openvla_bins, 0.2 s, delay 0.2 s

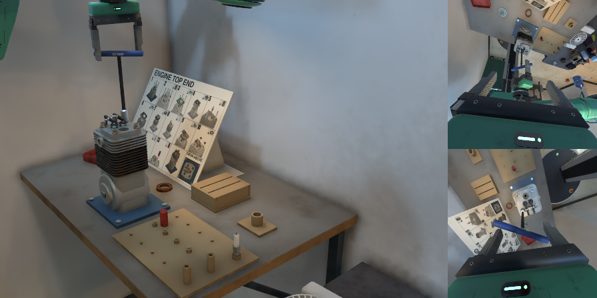R -255 -233 1165, 2 93 38, -88 20 -44, 90. L -168 -445 1240, -27 95 -13, 79 14 -60, 110. Base. Camera 610, -1 -93 -38

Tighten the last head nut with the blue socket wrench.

128 128 128 128 128 128 116 128 128 128 128 128 128 255 128 128 128
